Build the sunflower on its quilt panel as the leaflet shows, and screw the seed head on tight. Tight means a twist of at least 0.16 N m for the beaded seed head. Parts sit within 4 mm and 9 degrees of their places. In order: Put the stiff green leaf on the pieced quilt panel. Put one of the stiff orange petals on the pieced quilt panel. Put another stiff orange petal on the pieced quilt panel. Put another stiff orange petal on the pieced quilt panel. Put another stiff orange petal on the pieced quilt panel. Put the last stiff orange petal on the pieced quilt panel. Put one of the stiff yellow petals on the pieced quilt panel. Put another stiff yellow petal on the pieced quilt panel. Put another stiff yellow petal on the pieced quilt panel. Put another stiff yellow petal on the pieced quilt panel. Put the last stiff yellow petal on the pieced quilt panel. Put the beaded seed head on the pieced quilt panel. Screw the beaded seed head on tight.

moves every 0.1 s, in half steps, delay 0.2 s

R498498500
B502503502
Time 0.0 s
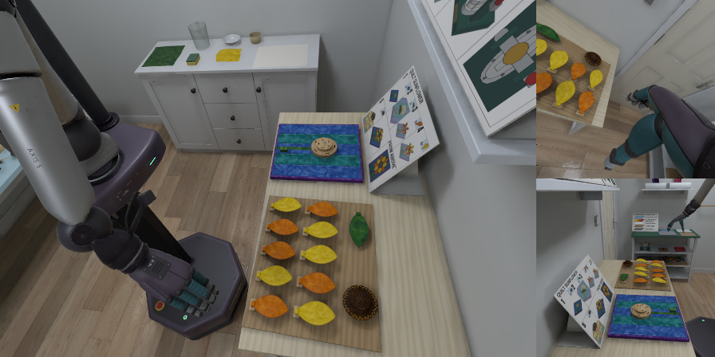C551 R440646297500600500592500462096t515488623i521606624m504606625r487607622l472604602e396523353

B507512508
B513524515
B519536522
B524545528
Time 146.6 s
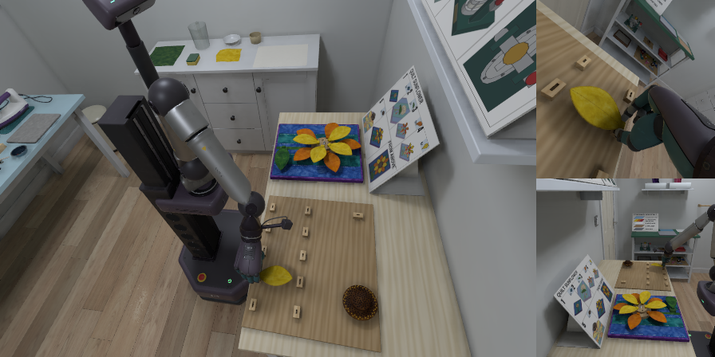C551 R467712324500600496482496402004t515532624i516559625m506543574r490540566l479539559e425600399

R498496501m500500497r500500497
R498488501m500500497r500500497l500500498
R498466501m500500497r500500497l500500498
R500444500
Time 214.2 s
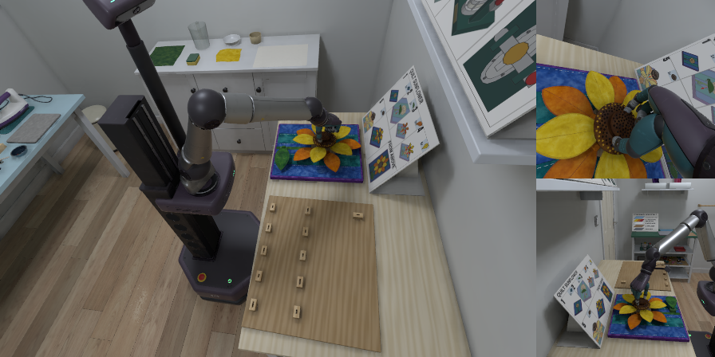C551 R534697455499600499575501566027t515518624i516576625m507544565r490541558l478541553e448608394

R497498499501586497500
R497498499499588498500
R498498497499590498500
R498498497497598499500e502508568
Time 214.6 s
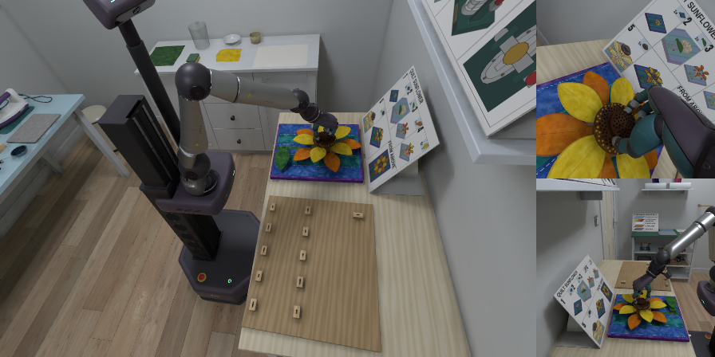C551 R534697455499600501598501519028t515518624i515576625m507544563r490542556l478542551e438601416

R500498496497610499500
R500498496497620499500
R498498497497626499500
R498498497497612499500
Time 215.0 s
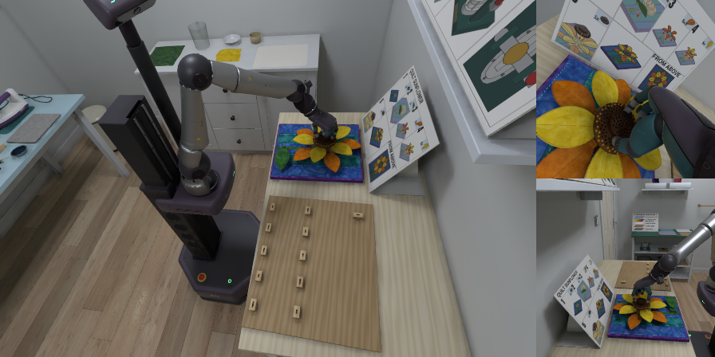C551 R534697455499600501593501462028t515518624i516576625m507545563r490542556l478542551e437601428

R499498498497584499500
R499498498497558499500
R498498497498542501500
R498498497498536501500
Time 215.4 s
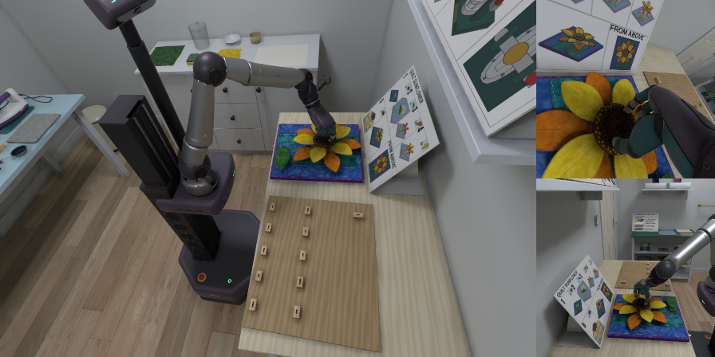C551 R534697455500600501556501417028t514517624i516576625m507545563r490542556l478542551e444606438

R498498497498534501500
R498498497498534501500t506521496i501482496r499501500
R498498497500534500500
R498498497501530502500
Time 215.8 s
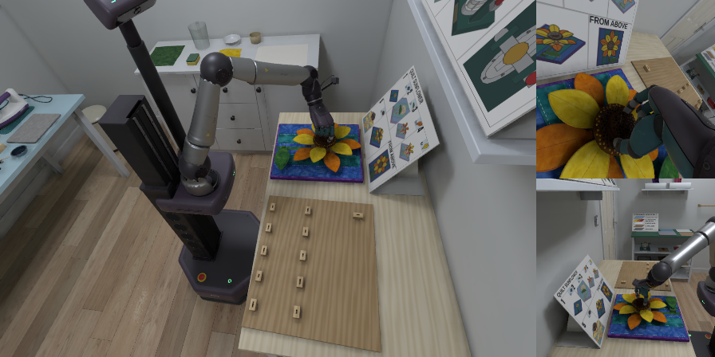C551 R534697455500600500537500407028t512517624i516575625m507545563r490542556l478542551e448609442

R498498497501524502500
R498498497500518500500t508522496i500482496
R496496498498514501500
R497498499500498500500t510522496
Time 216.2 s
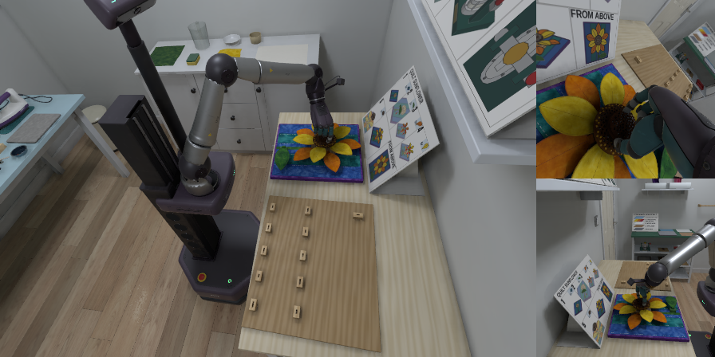C551 R534697455500600501522501402028t511517624i517575625m507545563r490543556l478542551e451611444

hold
hold
hold
hold
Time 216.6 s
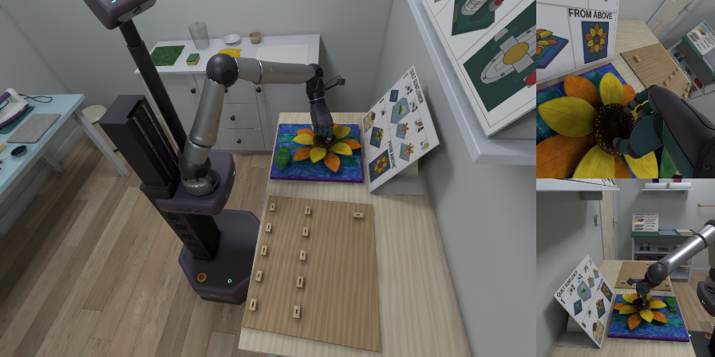C551 R534697455500600500522500403028t513516624i516575625m507545563r490543556l478542551e451612445

Rt506516498i500487498
Rt502504500i500496500
Rt500499500i500501500
Rt500497500i500503500
Rt500495500i500505500m500500501
Rt502490500i500511500m500499505r500498503l500499501
Rt502493500i500508500m500498507r500498506l501498505
Rm500499507r500499504l500499504
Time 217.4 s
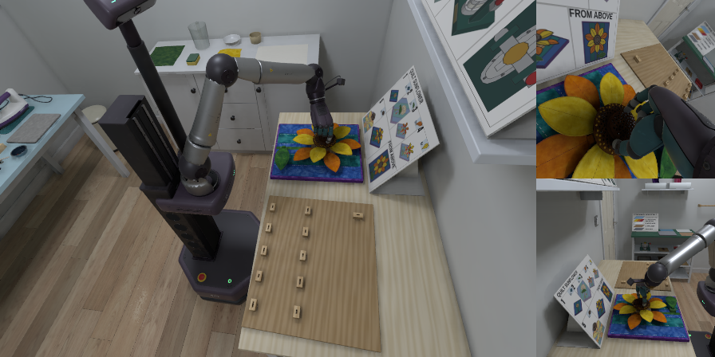C551 R534697455500600500522501402034t512513624i515579625m507545563r490543556l478542551e451612445

Rt501500500m500500506r500500502l501499506
R499494498r500500502
R497484499l501499503
R496464498m500501501r500500502
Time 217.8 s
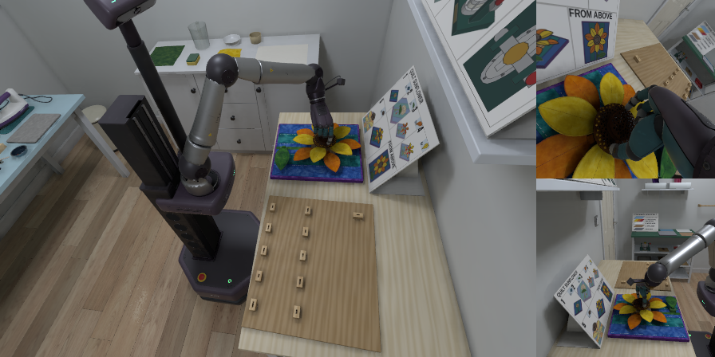C551 R534697455500600501522501402044t514506624i515587625m507543572r490541561l478540556e451612445

R494440497r500500502l500500501
R488412495500494500500r500500502
R473394492500488500500r500500502
R443388484500470500500
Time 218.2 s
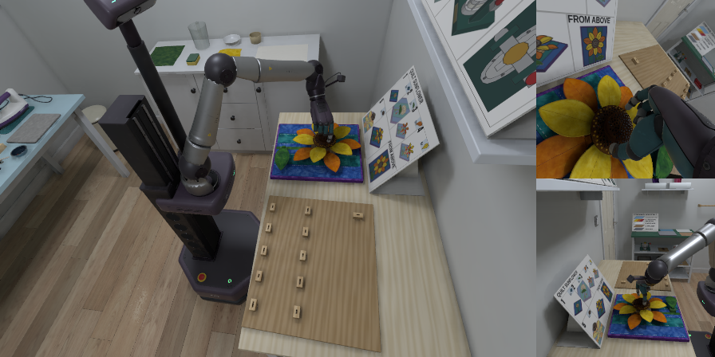C551 R534692455500600501522501402044t515507625i515587625m507544574r490541564l479539559e450611444

R410400475500454500500
R389424467500444500500
R388452465500444500500
R414476471500456500500
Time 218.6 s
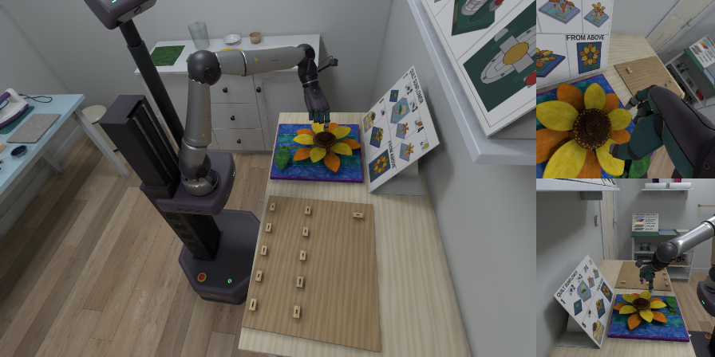C551 R527675453500600501536501407044t515507625i515587625m507544574r490541565l478539559e438603436

R444492479500470500500
hold
R488500495
hold
